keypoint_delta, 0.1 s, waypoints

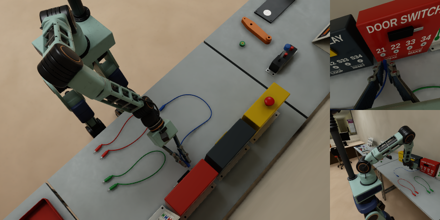R 44 1102 270, 56 62 -56, -71 -1 -71, 12. Base. Camera 1174, -3 91 41, 100 3 0

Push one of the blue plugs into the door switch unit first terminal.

R519500485490500490506500506 B500500500
